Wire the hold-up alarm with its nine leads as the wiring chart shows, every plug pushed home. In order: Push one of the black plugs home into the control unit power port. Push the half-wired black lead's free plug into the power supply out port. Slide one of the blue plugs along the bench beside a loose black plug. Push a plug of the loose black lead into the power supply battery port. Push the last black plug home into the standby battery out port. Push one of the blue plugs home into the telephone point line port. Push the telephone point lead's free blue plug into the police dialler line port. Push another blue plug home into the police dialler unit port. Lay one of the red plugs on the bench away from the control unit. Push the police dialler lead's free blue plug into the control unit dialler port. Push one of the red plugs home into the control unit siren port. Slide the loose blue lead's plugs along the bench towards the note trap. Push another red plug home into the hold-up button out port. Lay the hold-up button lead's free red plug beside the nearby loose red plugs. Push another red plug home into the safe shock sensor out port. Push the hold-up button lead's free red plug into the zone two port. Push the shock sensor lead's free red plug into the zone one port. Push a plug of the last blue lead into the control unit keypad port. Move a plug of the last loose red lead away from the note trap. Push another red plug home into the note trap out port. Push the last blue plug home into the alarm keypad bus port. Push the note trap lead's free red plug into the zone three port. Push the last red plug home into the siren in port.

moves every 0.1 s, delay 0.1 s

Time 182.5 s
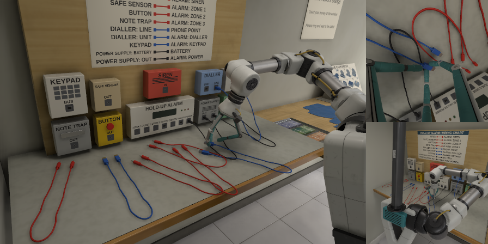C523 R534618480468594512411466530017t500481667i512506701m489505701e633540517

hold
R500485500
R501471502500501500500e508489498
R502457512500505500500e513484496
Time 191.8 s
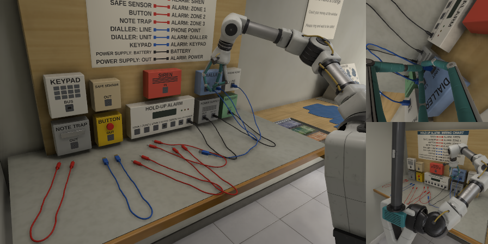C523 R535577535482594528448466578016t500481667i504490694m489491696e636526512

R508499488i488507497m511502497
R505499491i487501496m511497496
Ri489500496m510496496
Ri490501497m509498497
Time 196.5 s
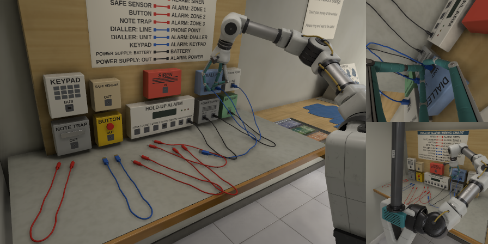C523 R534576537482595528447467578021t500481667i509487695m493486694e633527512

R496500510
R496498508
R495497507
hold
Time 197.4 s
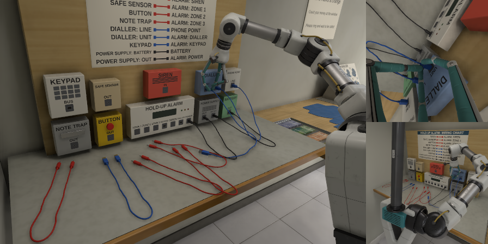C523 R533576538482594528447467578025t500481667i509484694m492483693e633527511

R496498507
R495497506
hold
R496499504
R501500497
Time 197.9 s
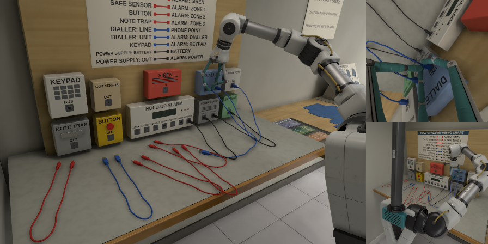C523 R534576538482595527447467578025t500481667i509484694m492483693e633527511

R507500489
R510500484
R511500484i499515503
R508500487i497509501m506503499
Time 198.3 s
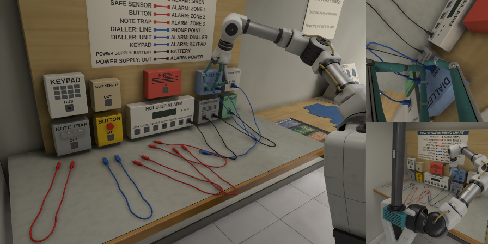C523 R536576535482594529448466578012t500481667i509497697m492496697e637526512

R505499490i495504499m506498498
R503499493i495499498m505499498
Ri496499498m504503499
R501499497i501508502m501507501
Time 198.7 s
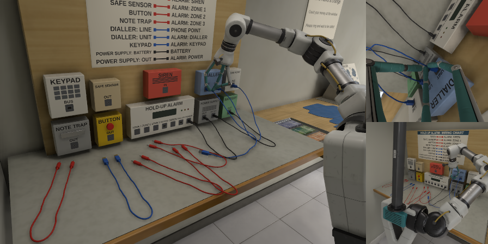C523 R537576533481594529448466578008t500481667i506504697m495500697e639526512

Ri501509502m501507501
Ri500508501m502506500
Ri499507500m502507500
Ri506503499m494502499
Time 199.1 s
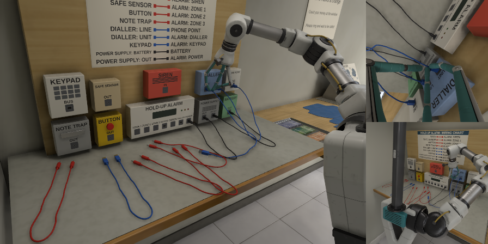C523 R538576532481594529448466578013t500481667i507510699m494506698e639526512

Ri506502498m493499498
Rm491497498
Ri509504500m491503500
Ri505502502m495505502
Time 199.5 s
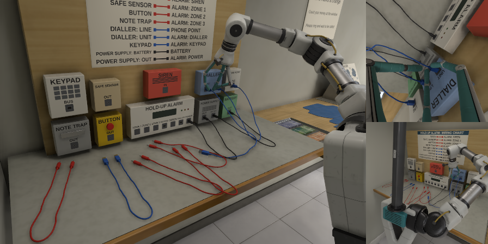C523 R537576532481594529448466578021t500481667i513512697m486505696e639526512

Ri503499502m498504503
Ri500497502
hold
Ri500498501m500500501
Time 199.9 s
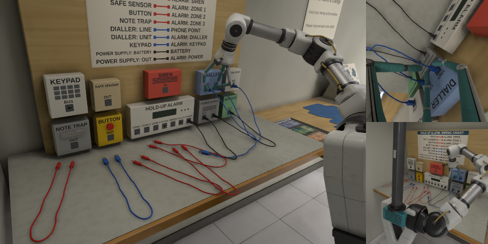C523 R537576532481594529448466578027t500481667i517511699m483510699e639526512

Ri500499500
Ri500499500
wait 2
R502488490
R503479479500499500500
R499478460500495500500
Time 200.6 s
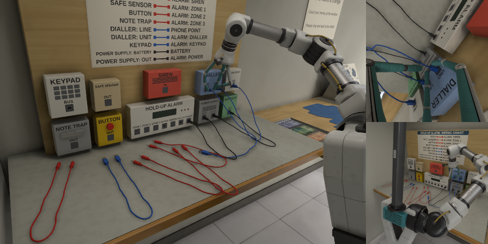C523 R538574530481594528448466578027t500481667i517510700m482510700e639525511

R492487446500491500500e492489492
R478504442500488500500e482495493
R466518446500487500500e471501494
R456529455500486500500e462508495
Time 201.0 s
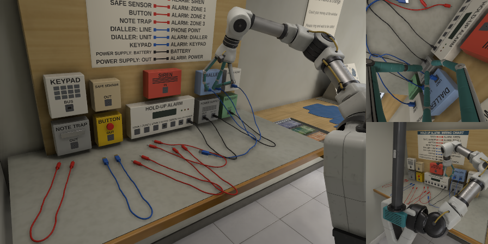C523 R532573514478594527440466572027t500481667i517510700m482510700e634522509

R450534463500486500500
R446537468500486500500
R444538471500486500500
R443539471500486500500
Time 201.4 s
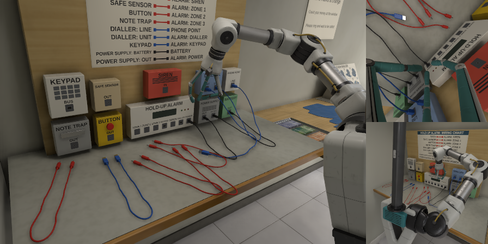C523 R515585503475594523429466562027t500481667i517510700m482510700e619526507

R444539471500486501500
R446537472500486501500
R449535474500486501500
R456532478500486501500e464522487
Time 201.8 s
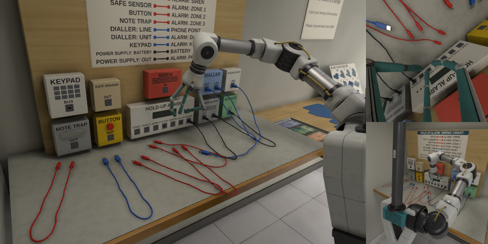C523 R496597495472594519420467550027t500481667i517510700m482510700e604534503

R462528482500487501500e470522489
R471522485500490501500
R478517488
R486511492
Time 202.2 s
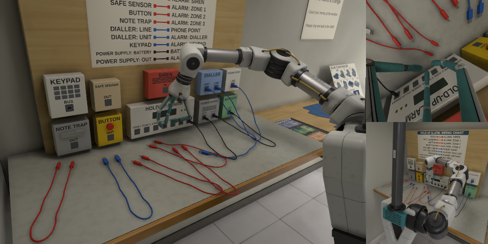C523 R485606490470594515415467540027t500481667i517510700m482510700e595539500

R493505495
hold
hold
hold
R499511495500499500500
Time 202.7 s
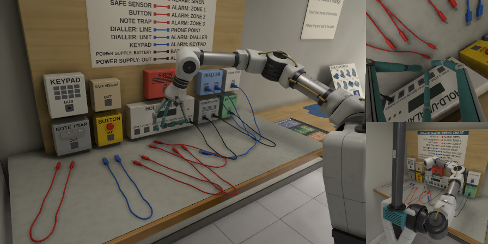C523 R483607489469594515415466540027t500481667i517510700m482510700e593540499

R498523492
R497534492500498500500
R496536495
R497530498
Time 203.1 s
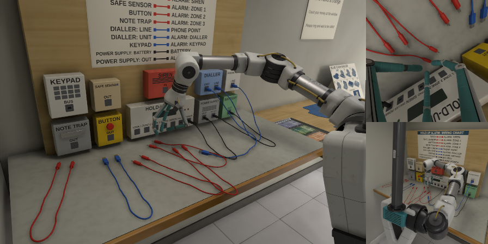C523 R482615488469594514414466538027t500481667i517510700m482510700e592545500

R498523499
R499513499
hold
hold
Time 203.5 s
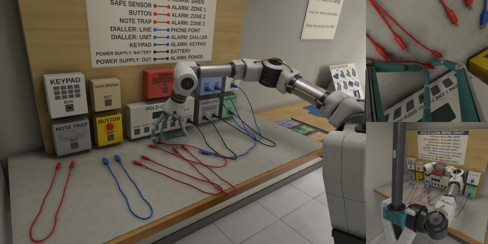C523 R482622488469594514414466538027t500481667i517510700m482510700e591548500

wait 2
R500500499
hold
R500500499
hold
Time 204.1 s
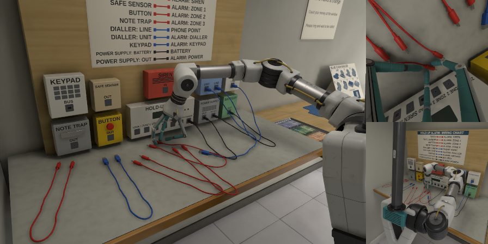C523 R482623488469594514414466538027t500481667i517510700m482510700e591548500

hold
Ri494497501m506497501
hold
Ri494496500m506496500
Ri494496499m507496499
Ri494496499m508495498
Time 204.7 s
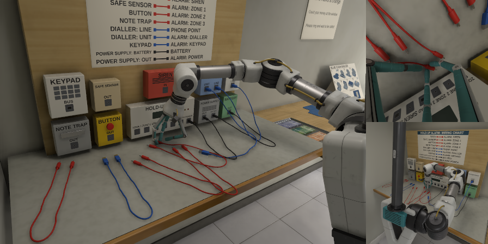C523 R482623488469594514414466538018t500481667i512507700m488507700e591548500

Ri491495498m509495498
Ri490495497m510495497
Ri488495496m511496496
Ri487496496m512497496
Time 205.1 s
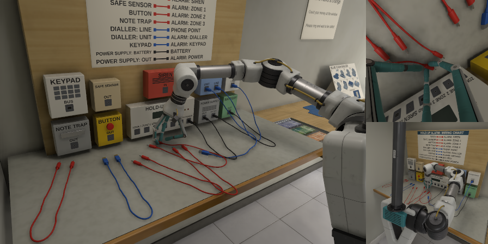C523 R482622488469594514414466538015t500481667i511504701m490504700e591548500

Ri487498496m513498496
Ri486499496m514500496
Ri486500496m515501496
hold
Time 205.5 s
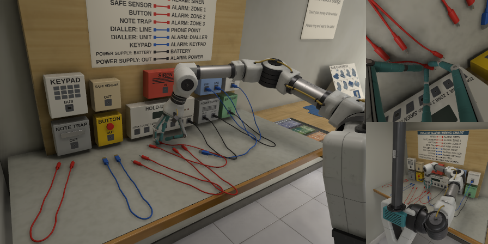C523 R482622488469594514414466538015t500481667i510505701m490504700e591548500

hold
R507489501
R515477503500501500500
R526465505500506500500
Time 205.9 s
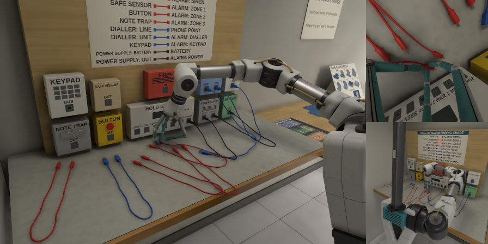C523 R483622488469594514414466538015t500481667i510506701m491506701e593547501

R535462506500510500500
R544469508501514500500e532473512
R551481511500516500500e536477515
R557490512500516499500
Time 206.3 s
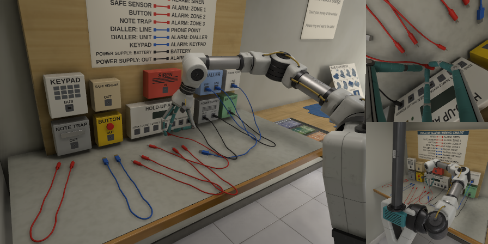C523 R494611490470594518419465547015t500481667i510506701m491506701e603538505

R559495514500517499500
R559497514500516499500
R558497513500516499500
R558498512500516499500
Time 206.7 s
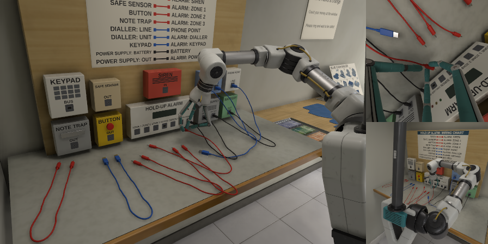C523 R513609495474594523429465561015t500481667i510506701m491506701e618533510

R557500512500516499500e542493512
R552508512500517499500e536498511
R545517510500516499500e530500509
R530528506500513499500
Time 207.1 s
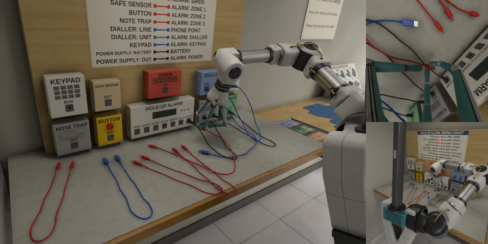C523 R532610499478594527441465573015t500481667i510506701m491506701e630532513

R516533502500508499500
R506528499
R502521497
hold
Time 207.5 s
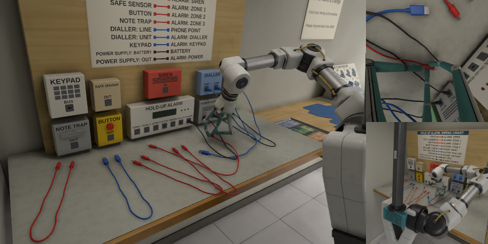C523 R538620501482594529448466578015t500481667i510506701m491506701e631534515

R500506498
hold
hold
R500499499
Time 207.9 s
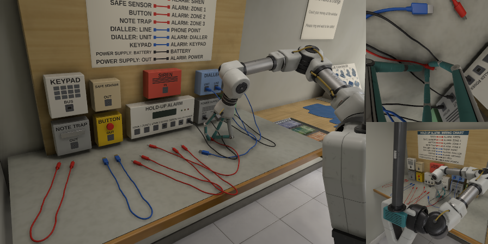C523 R538622500482594529448466578015t500481667i510506701m491506701e631535515

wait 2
Ri506503500m494504500
Ri505503499m495503499
hold
Ri506503500m493503500
Ri505503500
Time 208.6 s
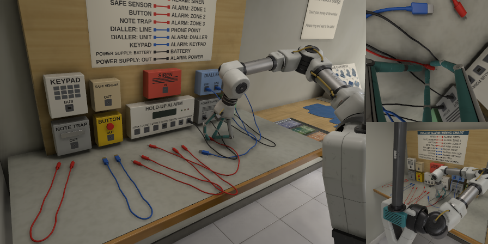C523 R538623500482594529448466578023t500481667i515509700m486509700e631535515

Ri503502500m496502500
hold
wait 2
R501486498500498500500
R502473496500495500500
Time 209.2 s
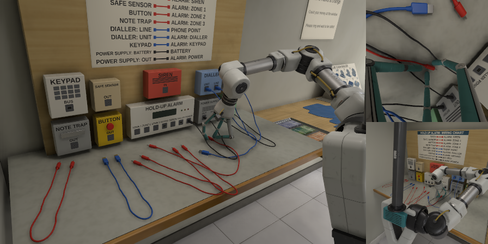C523 R538622500482594529447466578029t500481667i519511700m481511700e631535515

R507457490500489500500
R512451481500484500500e524485498
R518461467500481500500
R518475453500479500500
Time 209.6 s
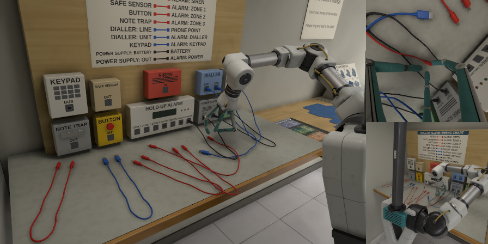C523 R540610497478594526439466571029t500481667i519511700m481511700e637530514

R507490447500479500500
R492497447500479500500
R480500454500479500500e475499494
R476500461500480499500
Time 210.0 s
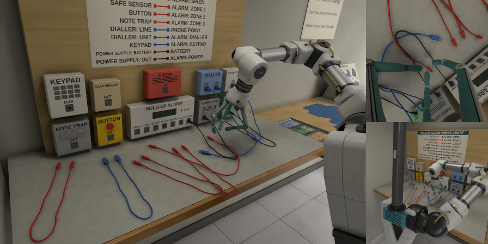C523 R541606481472594521424465555029t500481667i519511700m481511700e634529513

R478499470500483500500
R483499476499487500500
R489500485
hold
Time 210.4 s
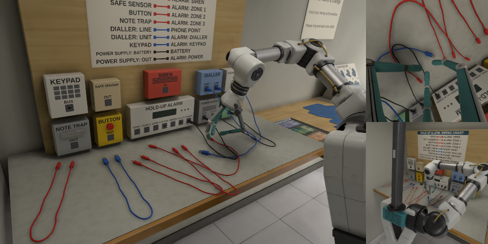C523 R533606471470594515415466540029t500481667i519511700m481511700e627529511

hold
R500499498500499500500
R500499499
hold
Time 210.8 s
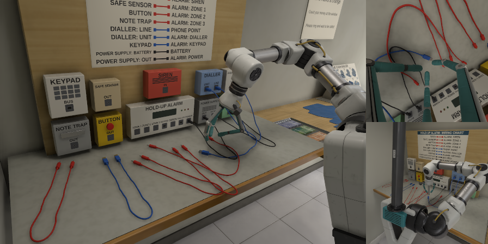C523 R532607470469594514414466539029t500481667i519511700m481511700e627529511

hold
R497512497
R495525495501499500500
R493537495500498500500
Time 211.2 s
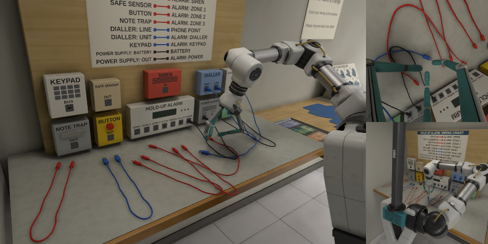C523 R532608470469594514414466538029t500481667i519511700m481511700e625531511

R493539496500498500500e488517504
R495533498
R498525499
R499514499
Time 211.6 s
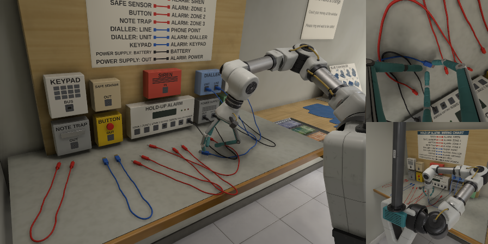C523 R530620469469594513413466537029t500481667i519511700m481511700e622535512

hold
hold
R500500498
hold
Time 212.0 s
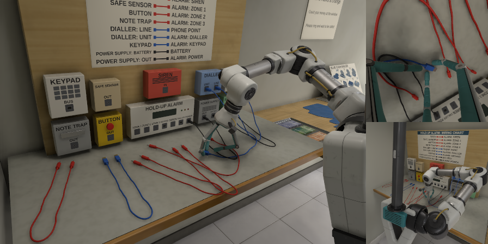C523 R530623469469594513413466537029t500481667i519511700m481511700e621536513

hold
Ri494496500m506496501
hold
Ri494496500m506496500
Ri493496500m508495499
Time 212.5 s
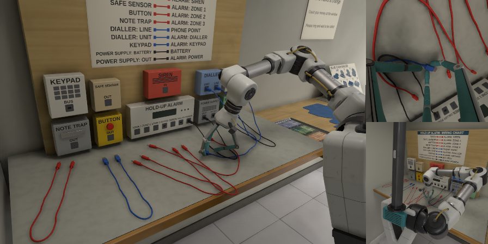C523 R530623469469594513413466537021t500481667i513507700m486508701e621536513

Rm508495498
Ri492496499m509495498
Ri490496497m510495497
Ri488495496m511496496
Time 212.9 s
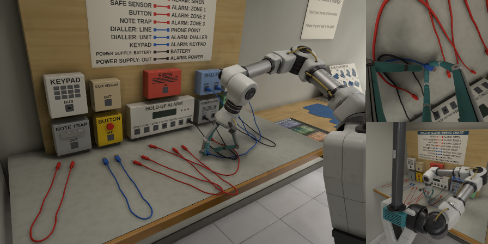C523 R530622469469594513413466537018t500481667i512506701m488505701e621536513

Rm513496496
Ri487497496m513498496
Rm514499496
Rm515500496
Rm515501496
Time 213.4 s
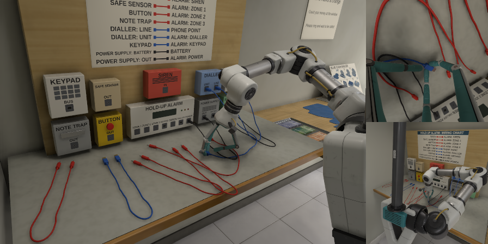C523 R530623469469594513413466537017t500481667i512506701m489505700e621536513

hold
R500493499
R499479500
R497464504501503500500
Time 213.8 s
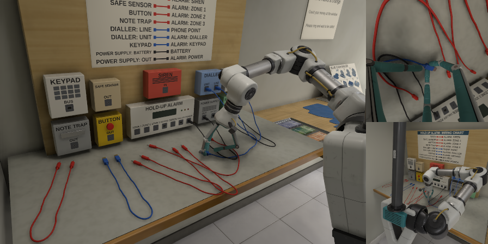C523 R530622469469594513413466537017t500481667i512505701m490507701e622535512

R493453512501509500500
R486457523501515500500e503483493
R479471537500519500500e498490494
R474485547500521500500e492497495
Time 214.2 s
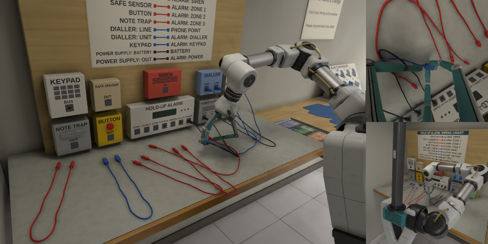C523 R527609474470594517417466545018t500481667i513504701m490508701e623530510

R471494554500522500500e489503497
R469498557500522500500
R469498557501521500500
R471502552501521501500
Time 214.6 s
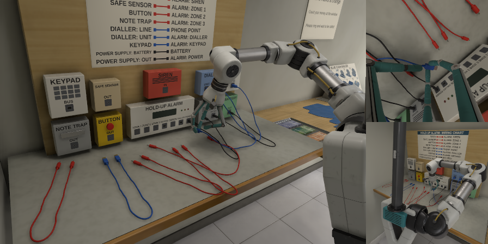C523 R519607492476594523430467564018t500481667i513504701m490509701e618531509

R475508546501521501500
R480513535501517501500
R486516525501511500500
R491514515
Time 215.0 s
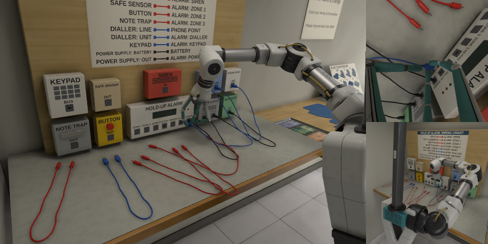C523 R512610508481594527446467577018t500481667i513504701m490509701e612534508

R495508507
R498503502501500501500
hold
hold
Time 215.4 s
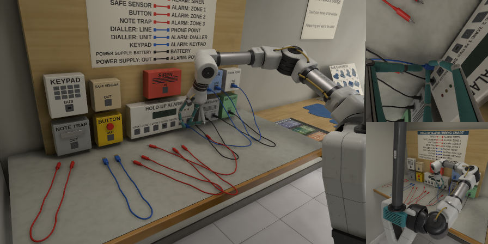C523 R510613511482594529448466578018t500481667i513504701m490509701e611536508

hold
R498499501499507500500
R496499504499514499500
R494500506498519499500
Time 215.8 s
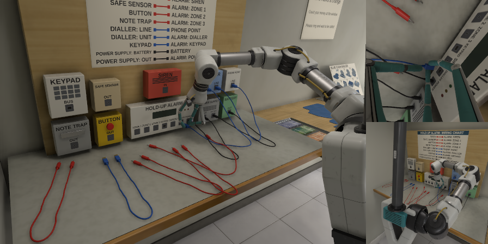C523 R510613511482594529450466580018t500481667i513504701m490509701e610536508

R493500506498520499500
R495499505499515499500
R495498504e488501493
R496498504
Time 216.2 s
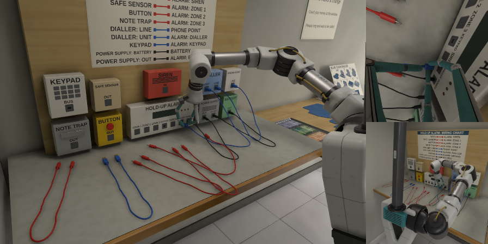C523 R509613514489595530467469589018t500481667i513503701m491509701e605536505

R496497504
R497498504
R496499505
R496498505
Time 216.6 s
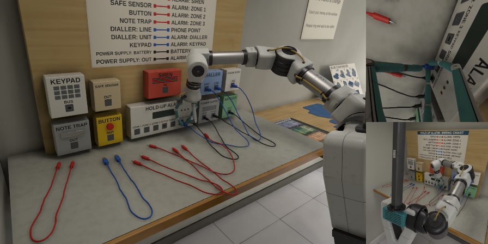C523 R508613515490595530468469589017t500481667i512502700m490509701e604536504

R495498505
R495498505
R495499505
hold
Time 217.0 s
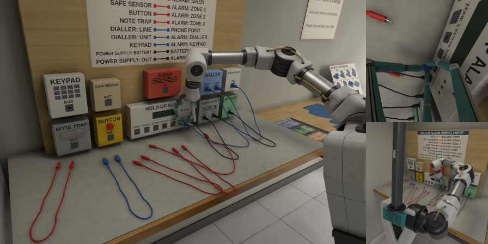C523 R507613517490595530468469589015t500481667i507496698m489510701e603537504

hold
R497499500
hold
hold
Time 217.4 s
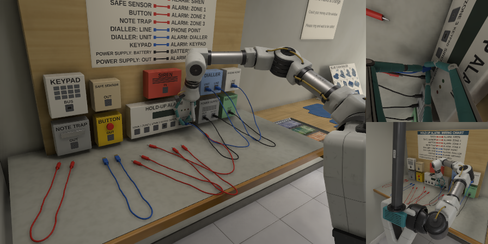C523 R506612518490595530468469589015t500481667i504495697m488511701e603537504

hold
R506498487500499501500
R514497474500497501500
R521495460500493501500
